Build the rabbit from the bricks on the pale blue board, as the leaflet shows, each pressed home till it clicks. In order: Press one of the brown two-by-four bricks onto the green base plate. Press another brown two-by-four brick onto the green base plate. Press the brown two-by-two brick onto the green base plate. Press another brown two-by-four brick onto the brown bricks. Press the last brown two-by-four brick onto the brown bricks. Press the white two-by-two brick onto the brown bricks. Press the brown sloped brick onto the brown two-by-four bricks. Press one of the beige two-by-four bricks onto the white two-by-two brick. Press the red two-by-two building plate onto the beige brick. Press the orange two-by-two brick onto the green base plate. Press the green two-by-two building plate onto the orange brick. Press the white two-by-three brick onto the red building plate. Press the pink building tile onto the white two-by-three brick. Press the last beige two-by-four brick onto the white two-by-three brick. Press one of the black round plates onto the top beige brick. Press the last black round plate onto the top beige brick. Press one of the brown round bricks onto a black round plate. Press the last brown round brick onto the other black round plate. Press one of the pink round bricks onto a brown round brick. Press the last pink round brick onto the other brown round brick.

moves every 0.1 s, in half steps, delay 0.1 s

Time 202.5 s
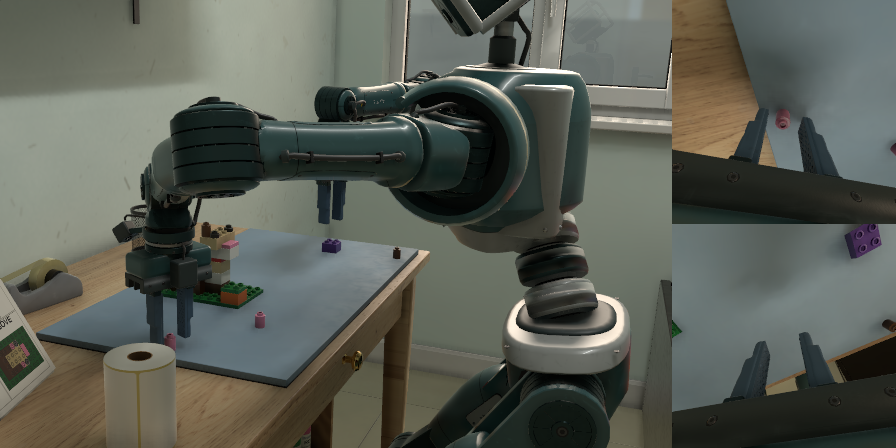C514 R504584607501600500558500582034e551528663 L444606507500600501571499571034e471528438

R577524558
R577524558501504498500
R575522557501506498500
R572522557501506498500
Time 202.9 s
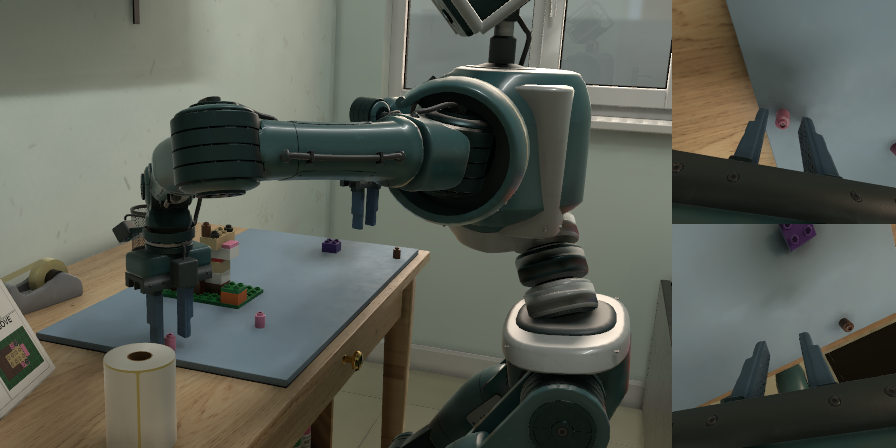C514 R520589620500600500561500580034e576532667 L444606507500600501571499571034e471528438

R571524556501506498500
R561534548
R549546541500504500500e578508472
R529550525
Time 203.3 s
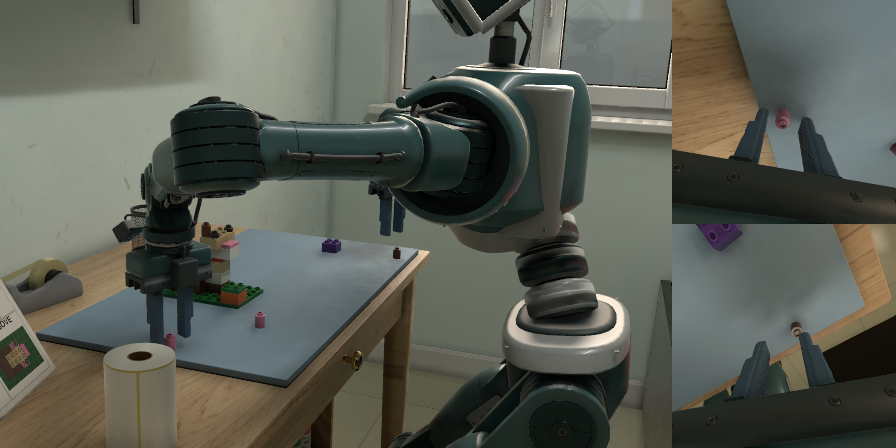C514 R534596631501600500563499577034e600533662 L444606507500600501571499571034e471528438

R510542510
R499524502
hold
hold
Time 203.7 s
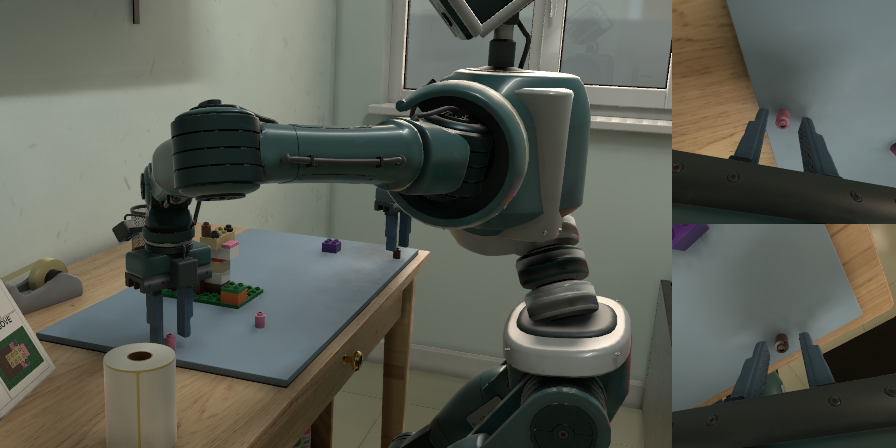C514 R537603633501600500564499577034e605534661 L444606507500600501571499571034e471528438

hold
R500502497
R501506496
R502512494
R501514496
R500512497498500499500
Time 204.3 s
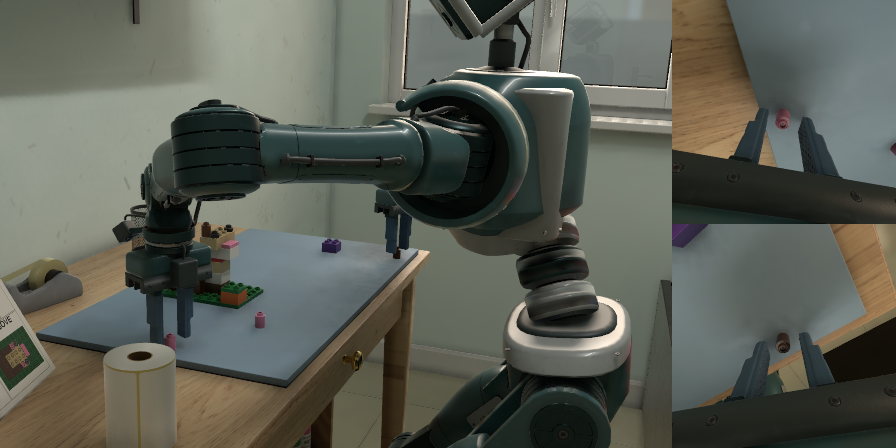C514 R537604633501600500564499577034e604534661 L444606507500600501571499571034e471528438

R498508499
hold
hold
hold
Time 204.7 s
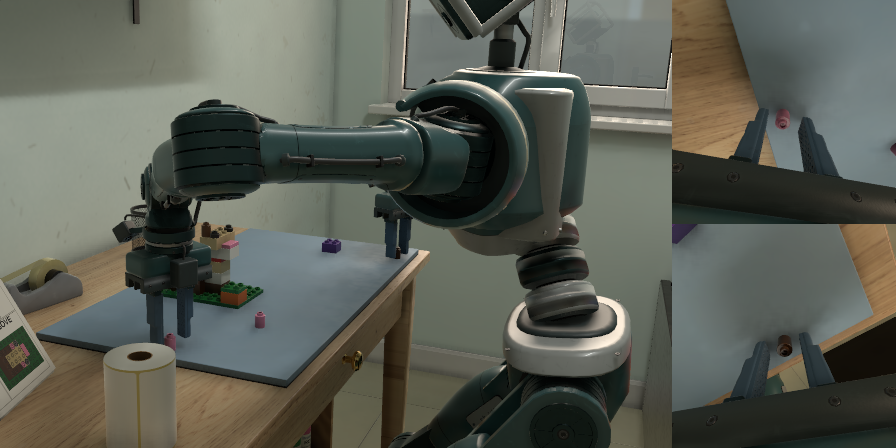C514 R536606632501600499564500577034e603534661 L444606507500600501571499571034e471528438

R500500500500500500466
hold
hold
hold
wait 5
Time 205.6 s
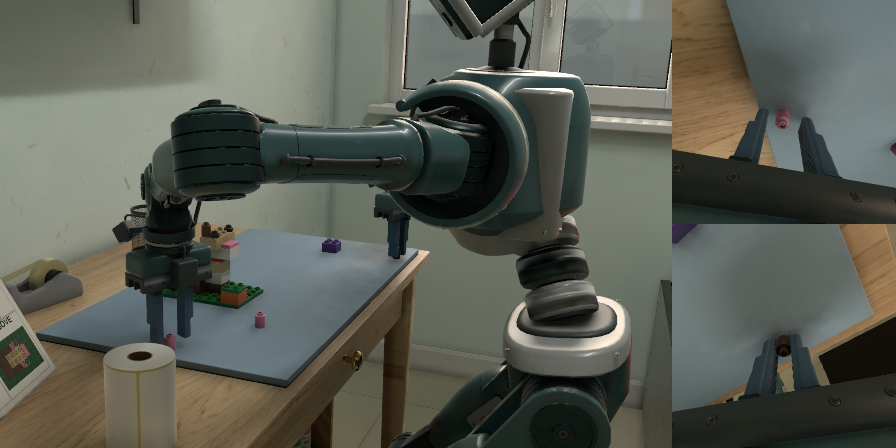C514 R537606632501600499564500577015e603534661 L444606507500600501571499571034e471528438

hold
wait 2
R500480500
R498458499
R492436494
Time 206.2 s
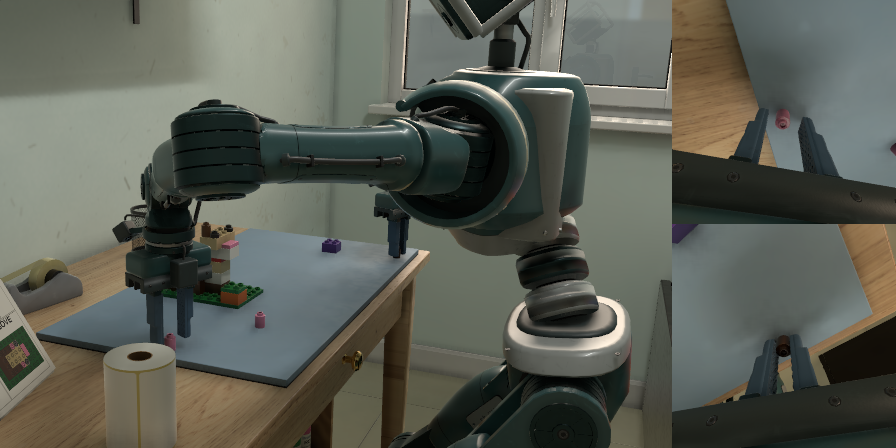C514 R537605632501600499564500577015e604534661 L444606507500600501571499571034e471528438

R480426487500498500500
R455438472500496500500
R433460462500494500500e401492529
R422474456500492500500e383484525 Le500494503
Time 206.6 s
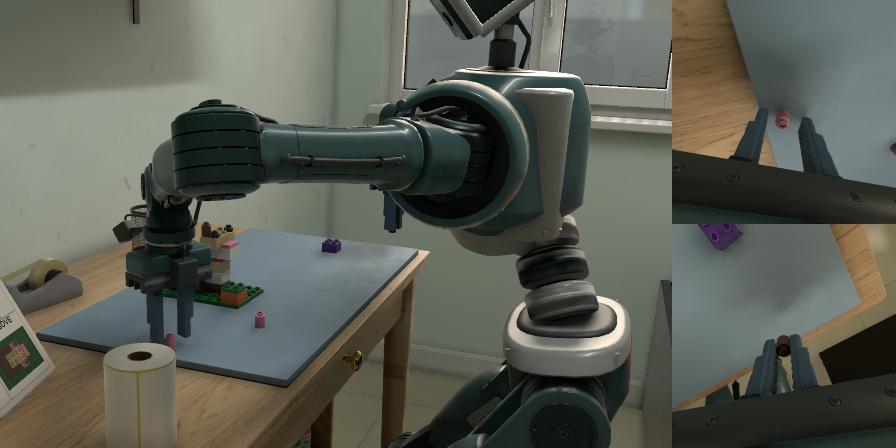C514 R532591629501600500563500578015e599534663 L444606507500600501571499571034e471528438

R423480452500492500500e382482517
R425480453500492500500e388484506
R426480452499492502500
R426480452499492502500
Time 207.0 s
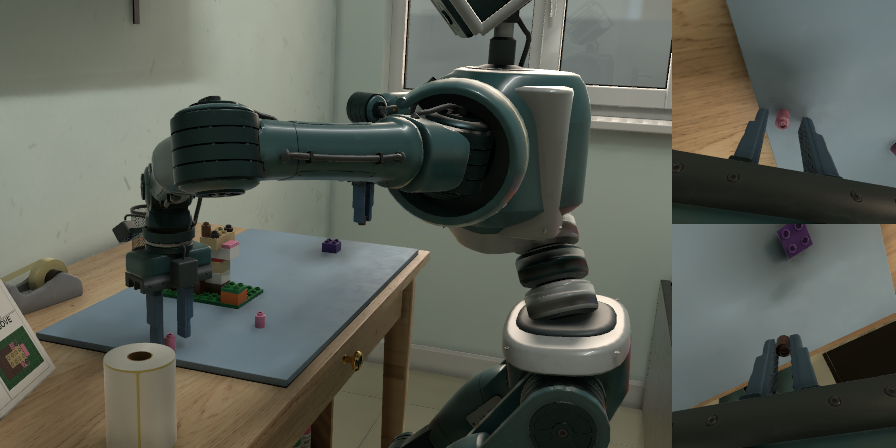C514 R515586619501600500558499581015e573530667 L444606507500600501571499571034e471528439

R424482450499494502500
R424482450499494502500
R423480452502492501500
R422480454502492501500
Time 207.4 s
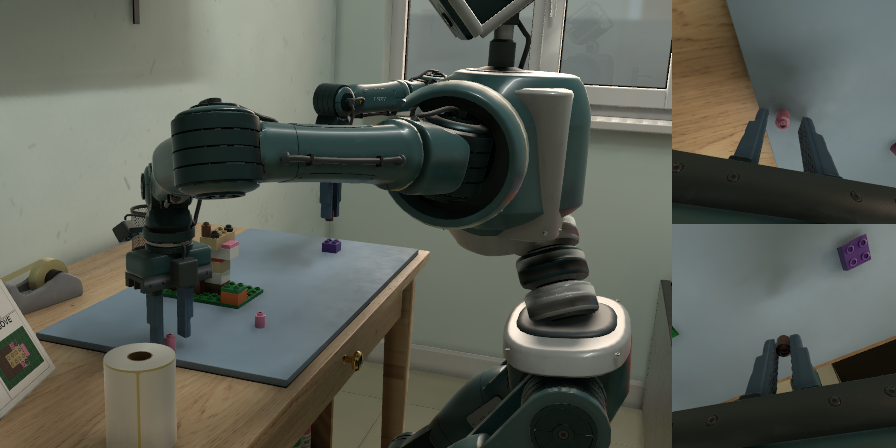C514 R499581608501600499554500584015e551527663 L444606507500600501571499571034e471528438

R420480452499492502500
R420480452499492502500
R423482452499492502500
R426484449499492502500e433484447
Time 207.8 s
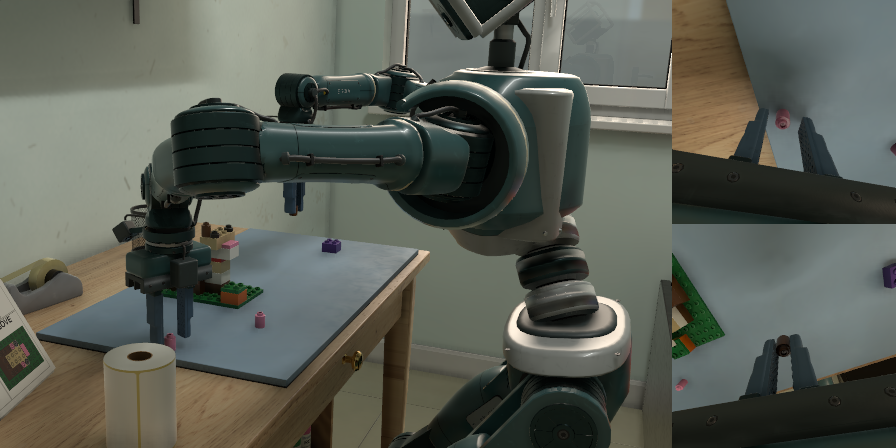C514 R482577598501600500549500587015e533525654 L444606507500600501571499571034e471528438

R430486447500492503500
R432488441502492501500
R434490435500492500500
R436492432499490502500
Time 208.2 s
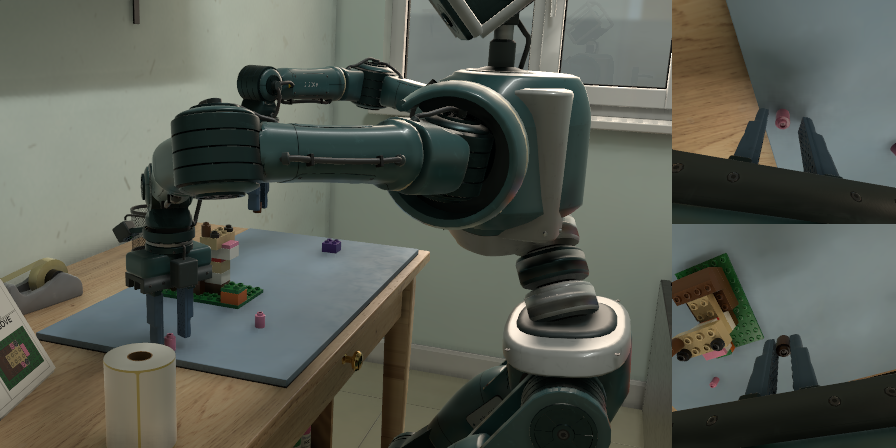C514 R469574588501600500544500590015e518522641 L444606507500600501571499571034e471528438

R444494433500490503500
R460506451500492503500
R477516474
R491512493
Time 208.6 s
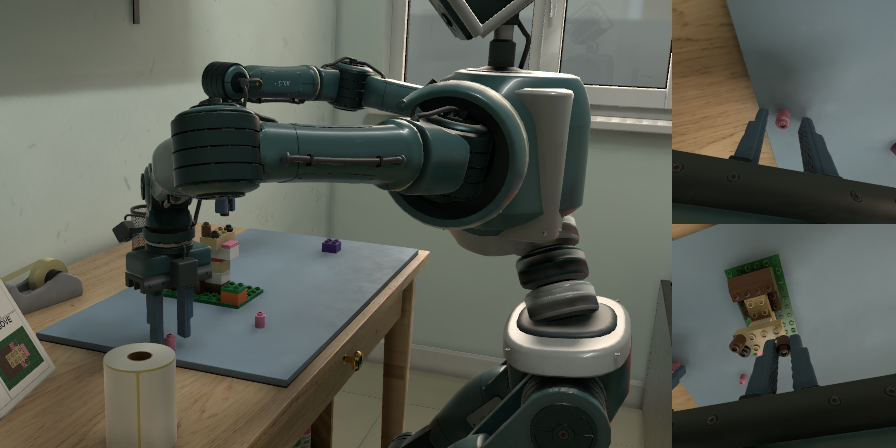C514 R455573573501600500538500593015e508522626 L444606506500600501571499571034e471528438

R497504498500500500500
hold
hold
R502506504
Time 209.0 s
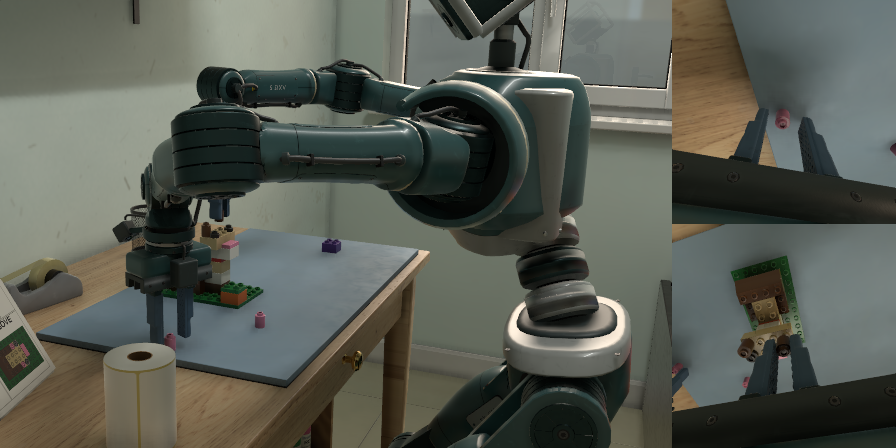C514 R454575572500600500537500593015e507523625 L444606507500600501571499571034e471528438

R503512505
R502512504
R502510501
R500506500
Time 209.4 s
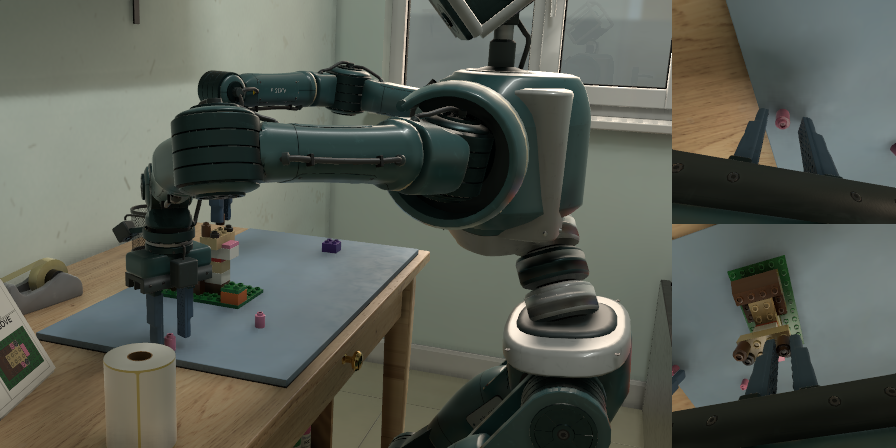C514 R454576572500600500537500593015e507524626 L444606507500600501571499571034e471528438

R500504500
hold
hold
hold
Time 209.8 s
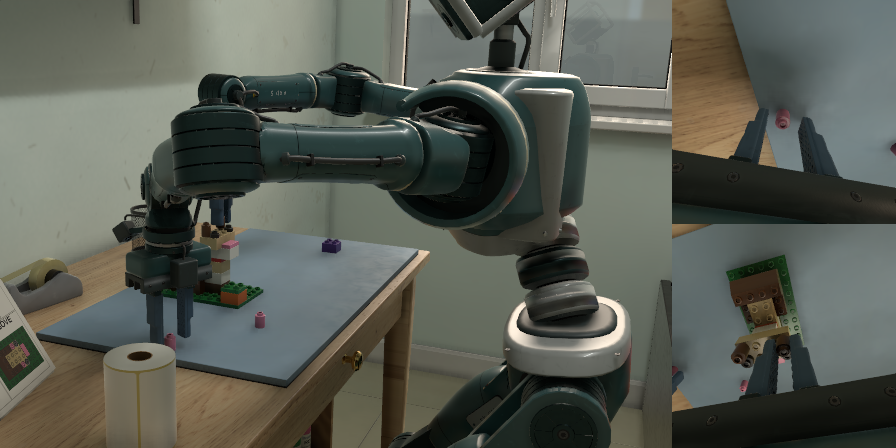C514 R454578572500600500537500593015e507525626 L444606507500600501571499571034e471528438

hold
R500500500
R500502500
hold
R500504500
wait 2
R500506500
R500510500
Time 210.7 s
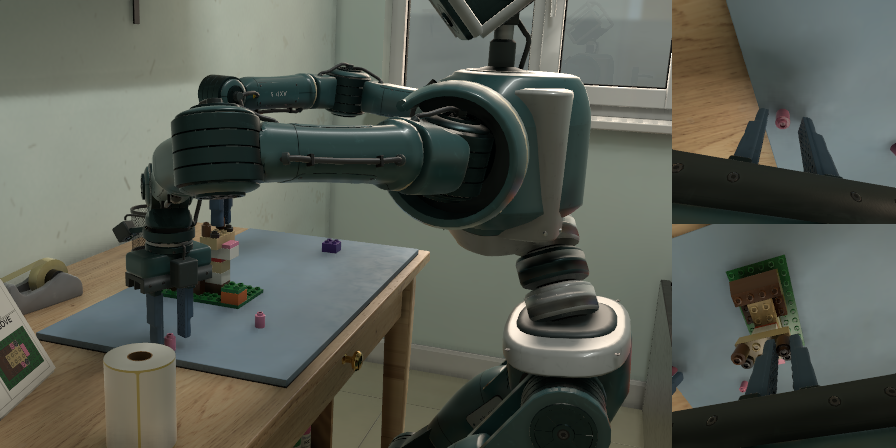C514 R454578572500600500537500593015e507525626 L444606507500600501571499571034e471528438

R502512501
R502512501
R502512501
hold
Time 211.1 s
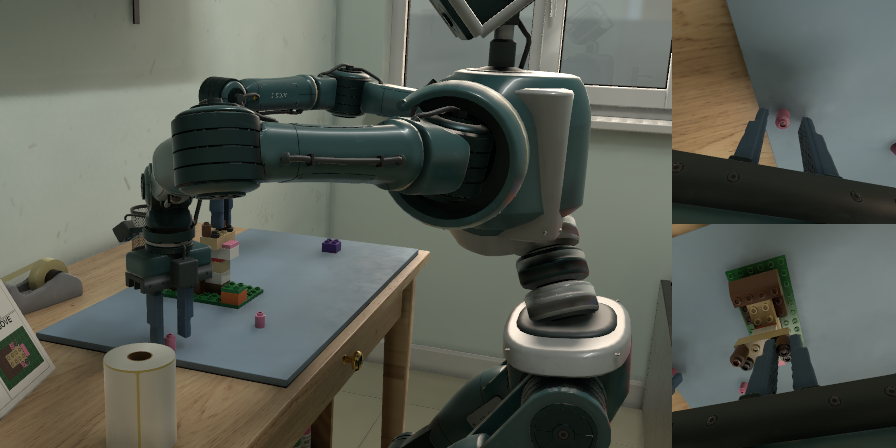C514 R454579572500600500537500593015e507525626 L444606507500600501571499571034e471528438

hold
R500508500
R500504500
R500502500
R500500500
hold
R500498500
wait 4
R500498500
hold
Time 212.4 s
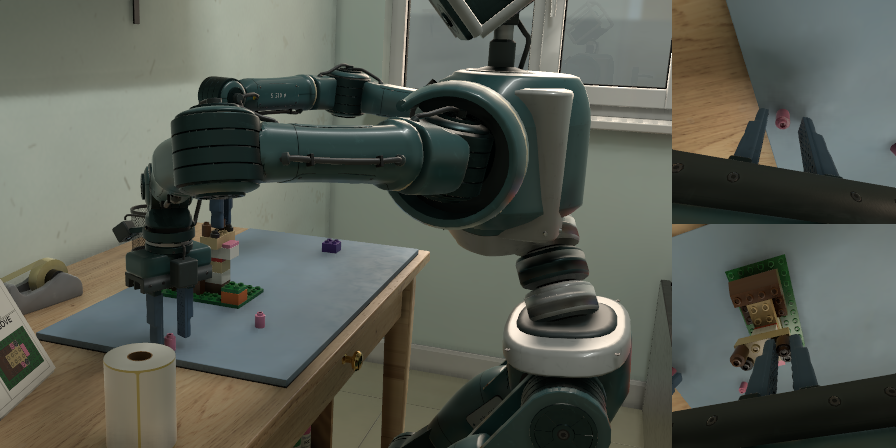C514 R454579572500600500537500593015e507525626 L444606507500600501571499571034e471528438

hold
hold
R500500500
R501502498500500500514
R503502500500500500510
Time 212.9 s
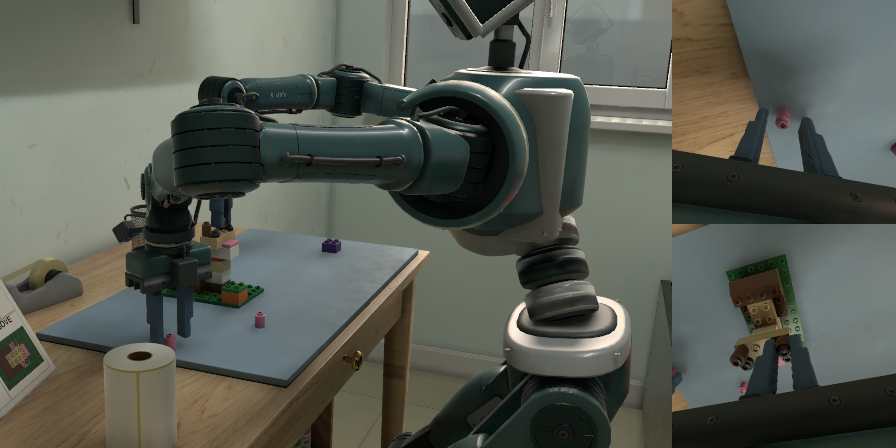C514 R454579572500600500537500593015e507525626 L444606507500600501571499571034e471528438

hold
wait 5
R500502500
hold
hold
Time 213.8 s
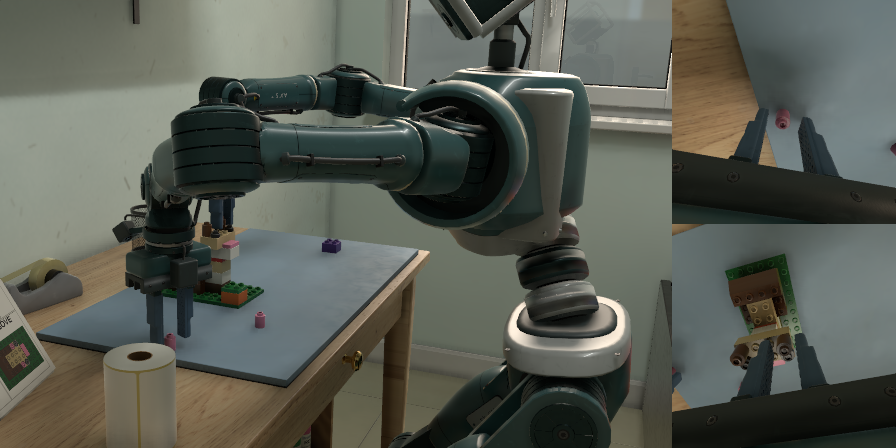C514 R455579572500600500537500593025e507525626 L444606507500600501571499571034e471528438

hold
R500486500
R499470502
R501460506
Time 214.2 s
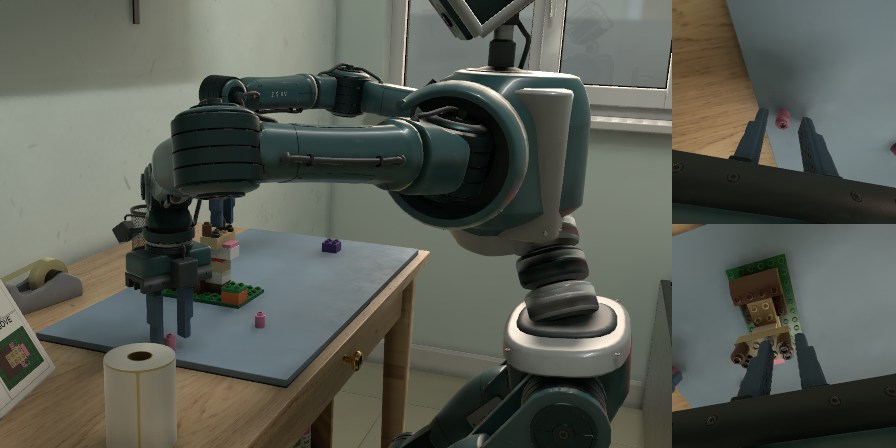C514 R455578572500600500537500593025e507525626 L444606507500600501571499571034e471528438

R506460515
R517472544
R527484572
R535492584
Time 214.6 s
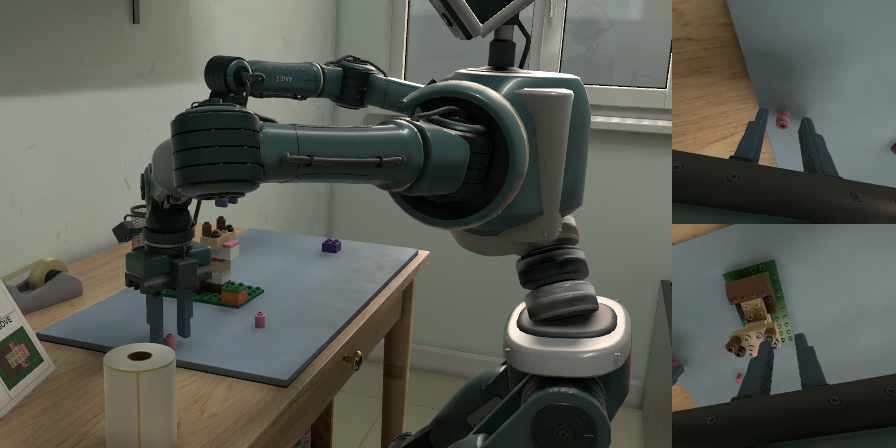C514 R457570579500600500537500593025e510521629 L444606507500600501571499571034e471528438

R539494587
R539494587e557496563
R536494590e561496558
R535494588e562500551
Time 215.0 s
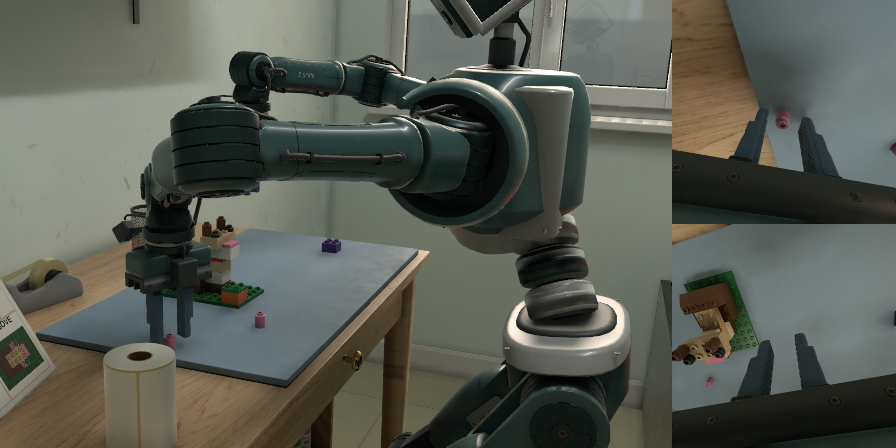C514 R465568598500600500537500593025e522521644 L444605507500600501571499571034e471528438

R533494587e561504546
R533490587
R533492584
R526498567
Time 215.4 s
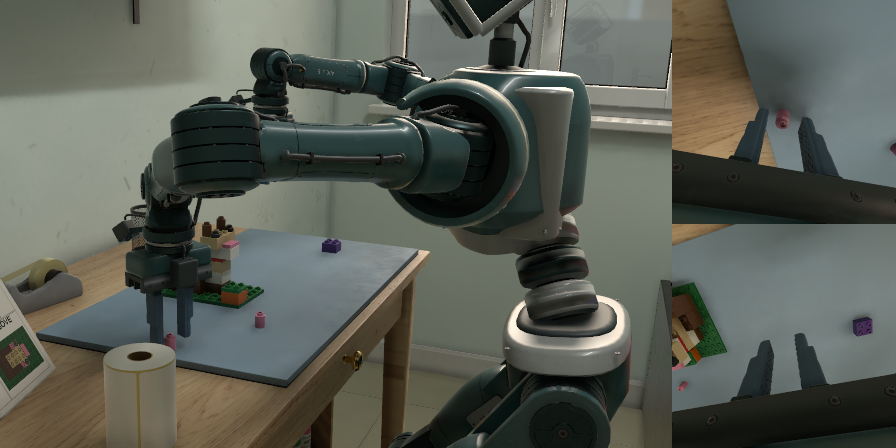C514 R471567614500600500537500593025e535522654 L444606507500600501571499571034e471528438

R518498545
R510498523
hold
hold
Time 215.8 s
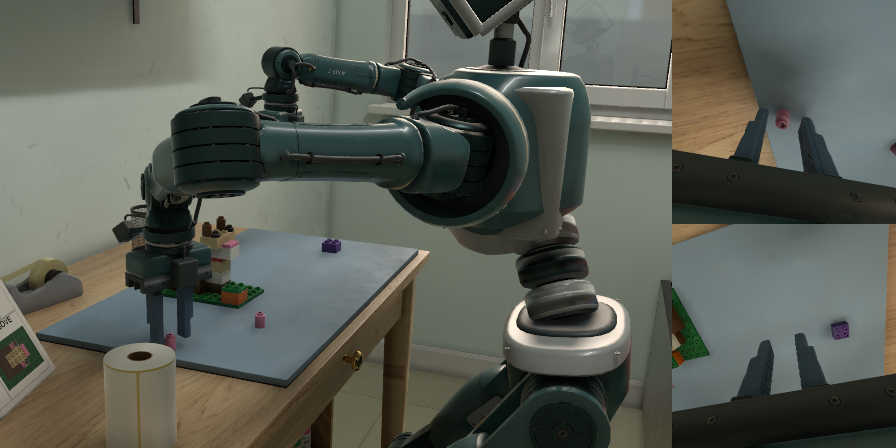C514 R476567625500600500537500593025e543523659 L444606507500600501571499571034e471528438

hold
L500502500497500500500
L498504499
L498508499
L498512499
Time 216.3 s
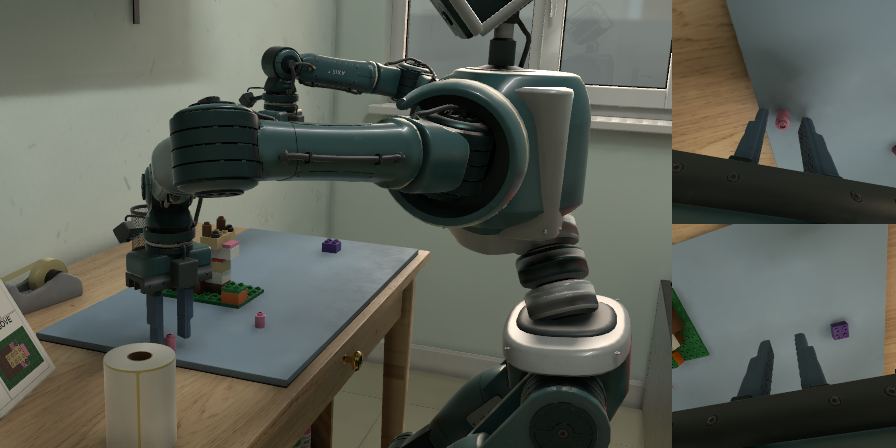C514 R476567625500600500537500593025e542523659 L444606507500600500571500571034e470528439

L500510500
L500506500
hold
hold
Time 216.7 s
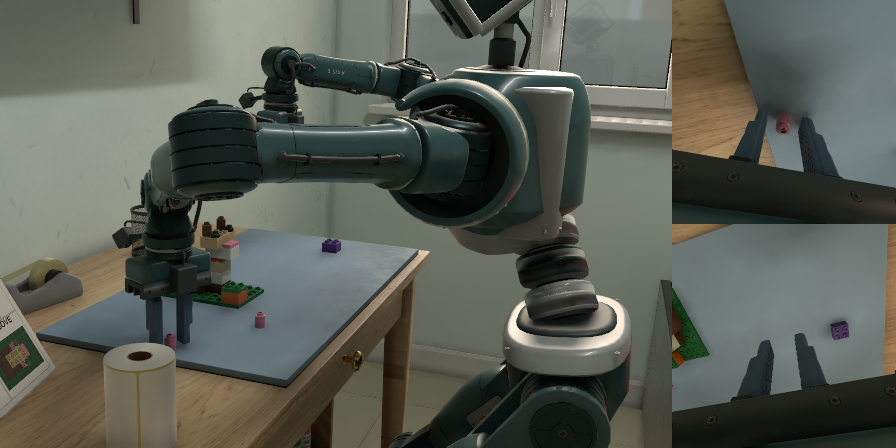C514 R476567625500600500537500593025e542523659 L444608506500600499571500571034e470528439

hold
L500500500500500500466
hold
hold
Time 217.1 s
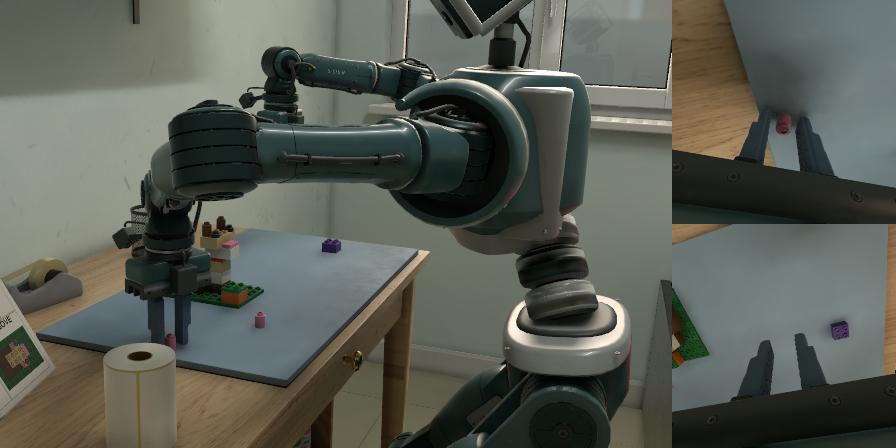C514 R476567625500600500537500593025e542523659 L444608506500600499571500571024e470529439

hold
hold
hold
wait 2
L500480500
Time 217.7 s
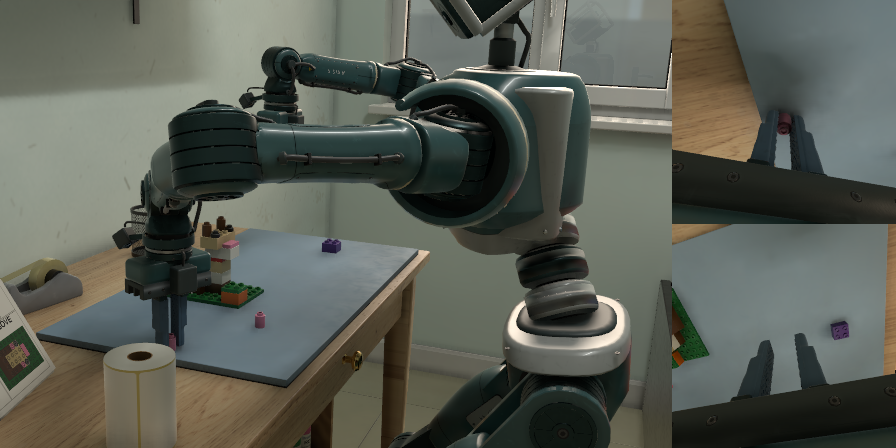C514 R476567625500600500537500593025e542523659 L444608506500600499571500571015e470529439

L501458498
L501436498
L502424501
L502422517
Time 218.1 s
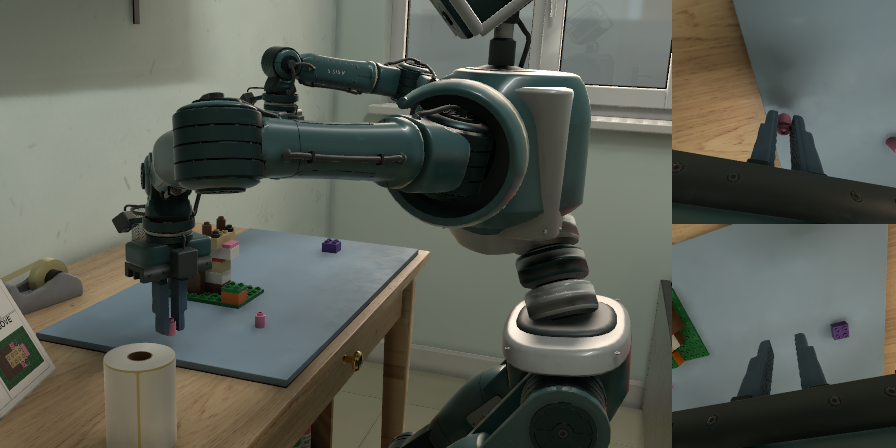C514 R476567625500600500537500593025e542523659 L444600506500600500571500571015e471526438

L502428532
L502444552500498500500
L504458567e474470556
L506466576500496500500e472470565
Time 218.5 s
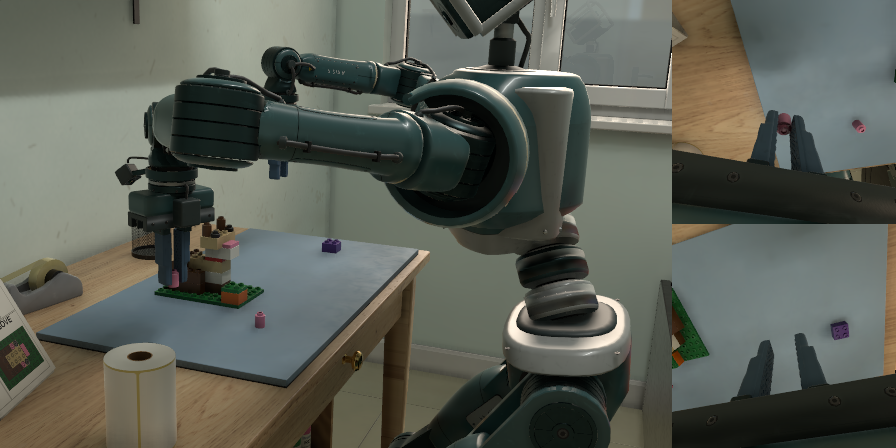C514 R476567625500600500537500593025e542523659 L445585513500600500570500571015e470521442

L508466580e474474569
L508470580501498498500e475480570
L506472579501496498500e480482571
R500502500 L509474579e484484572
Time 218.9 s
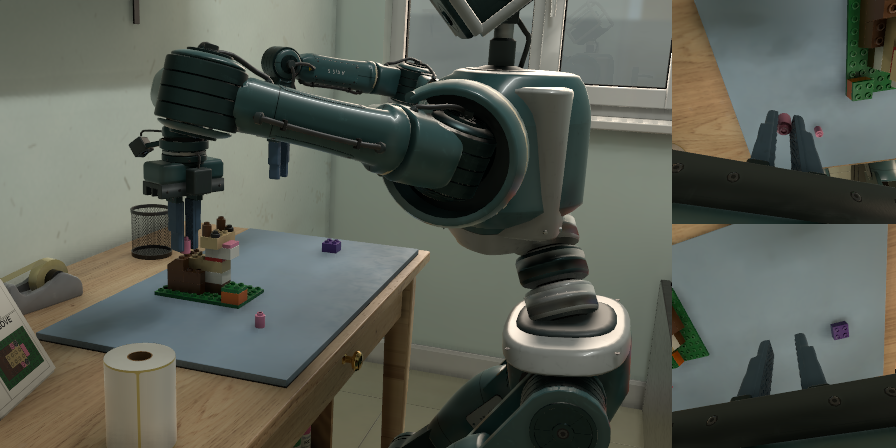C514 R476567625500600500537500593025e542523659 L446578527500600499569500572015e464515456

L511476580502498501500e487484571
L512482581502496501500e490486574
L516488584
L517492582500498500500
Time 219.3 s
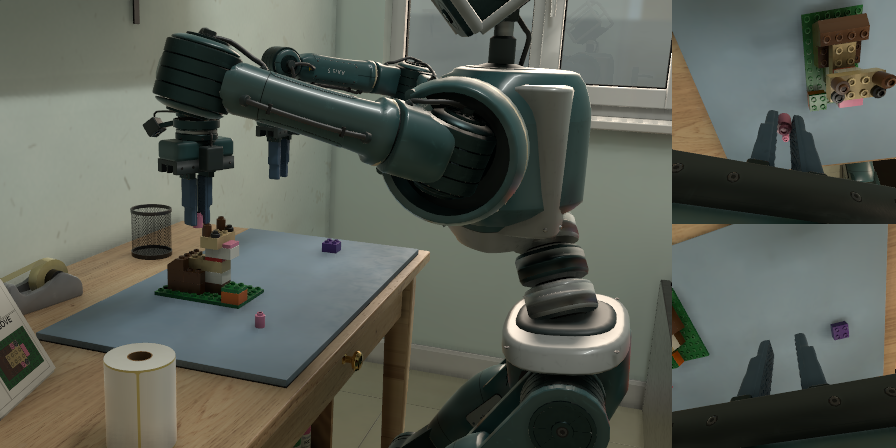C514 R476567625500600500537500593025e542522659 L448572547500600500567500575015e461511472

L515494581500498500500
L514496582
L515500581502498501500
L512508556
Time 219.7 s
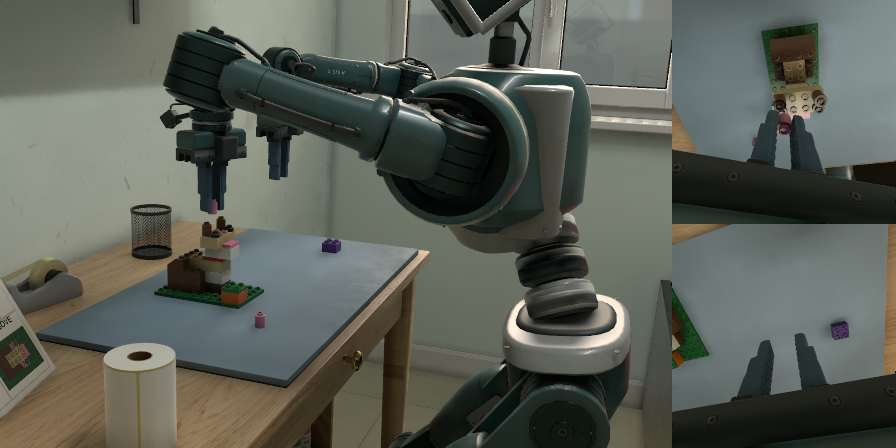C514 R476567625500600500537500593025e542523659 L451571565501600499566500575015e461511490

L506516528502498501500
L500514510
L500506503
hold
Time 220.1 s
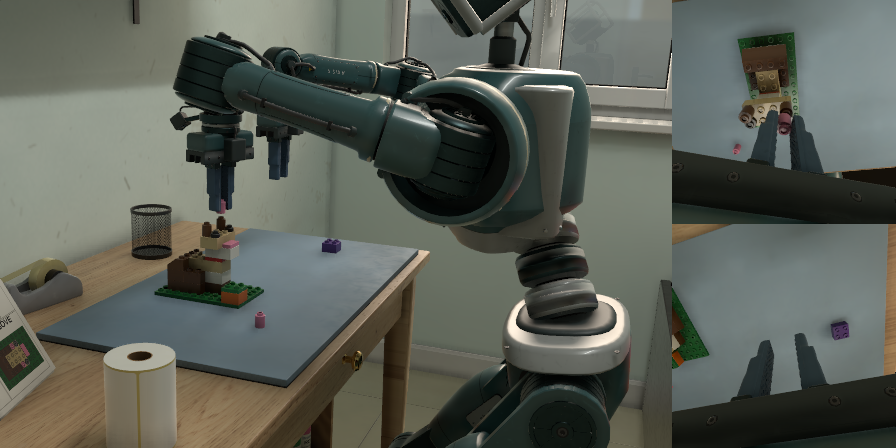C514 R476567625500600500537500593025e542522659 L453573573500600500565500576015e462513498

hold
L500502500
L500506503
L500506503
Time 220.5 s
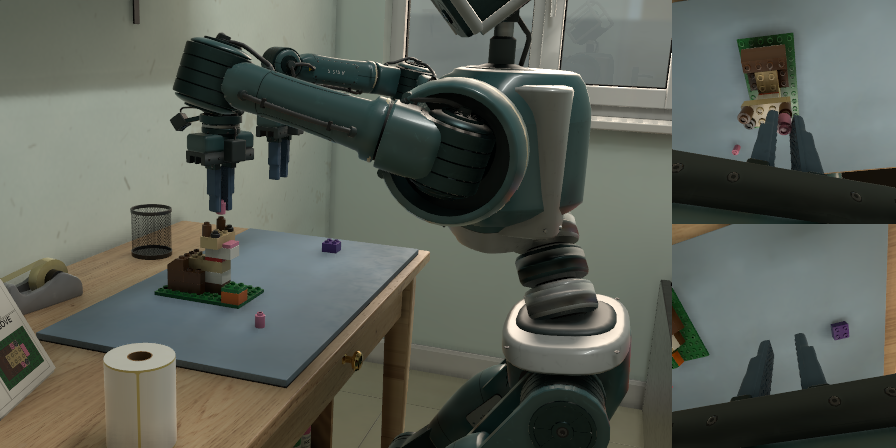C514 R476567625500600500537500593025e542522659 L453574573500600500565500576015e462513498

L502504501
L500502500
hold
hold
hold
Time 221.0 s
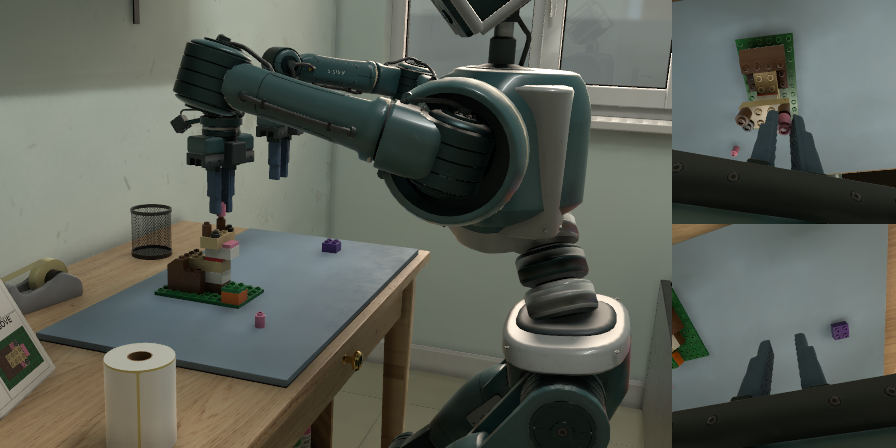C514 R476567625500600500537500593025e542523659 L453575573500600500565500576015e461513498

hold
L500502500
hold
L500502500
L500502500
L500504500
hold
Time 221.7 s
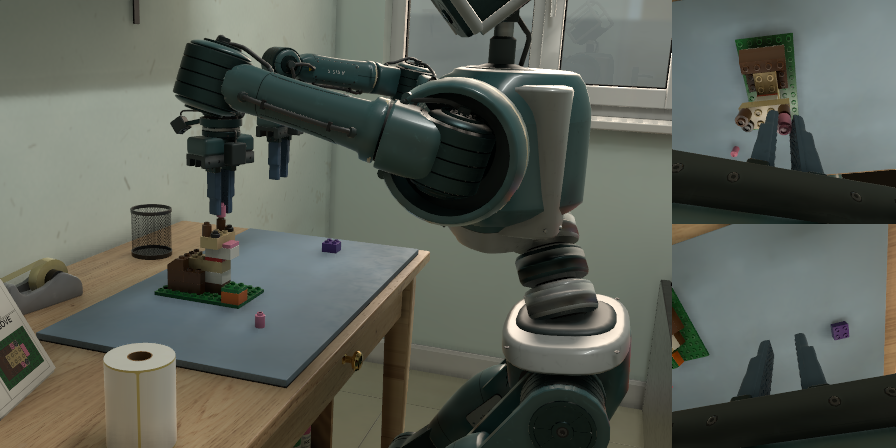C514 R476567625500600500537500593025e542523659 L453575573500600500565500576015e461514498

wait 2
L500504500
L500508500
L500512500
L500512500
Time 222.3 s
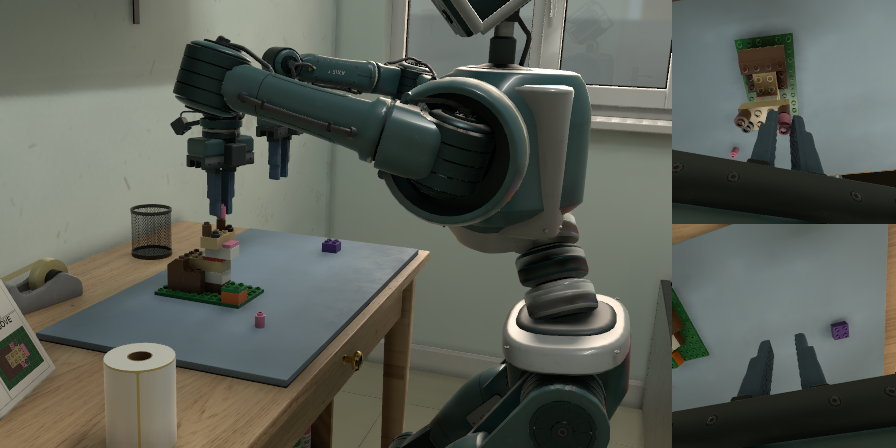C514 R476567625500600500537500593025e542522659 L453575573500600500565500576015e461514498

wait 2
L500506500
L502502501
L503500500
L501498498
L500496500
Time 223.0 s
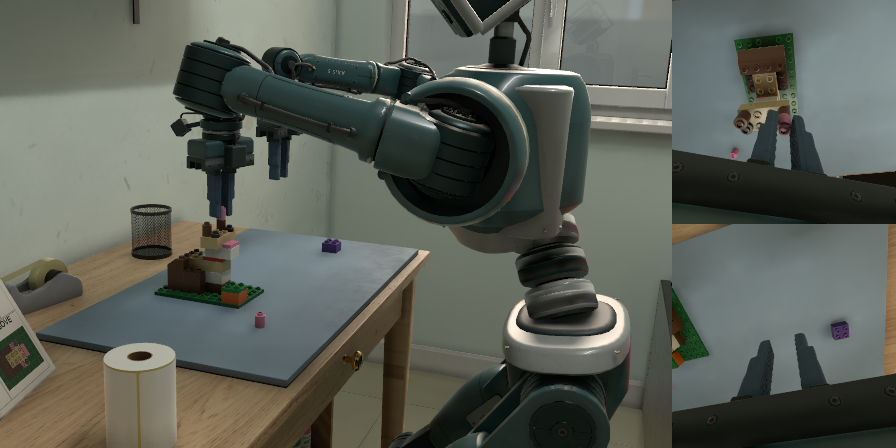C514 R476567625500600500537500593025e542523659 L453576573500600500565500576015e461514498

hold
hold
hold
hold
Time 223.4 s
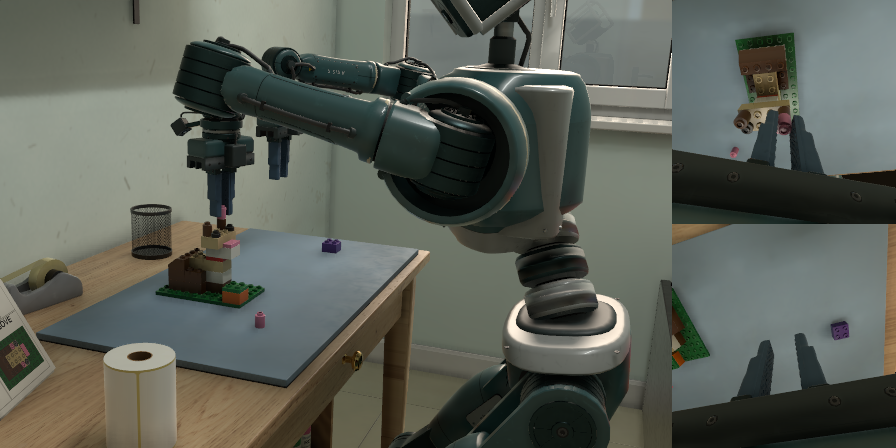C514 R476567625500600500537500593025e542523659 L453576573500600500565500576015e461514498

L500500500
L500502500500500500514
L500502500500500500510
hold
hold
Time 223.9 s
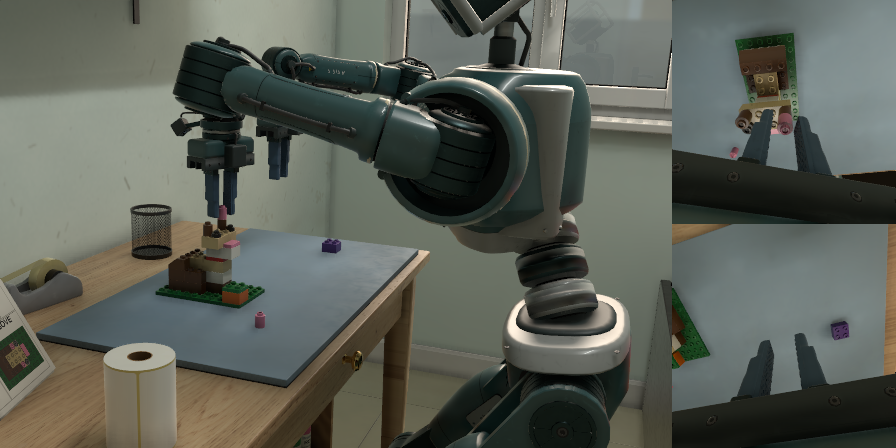C514 R476567625500600500537500593025e542522659 L453576573500600500565500576025e461514498

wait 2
L500484500e504486501
L501470498
L506466489
L513474474500500500509
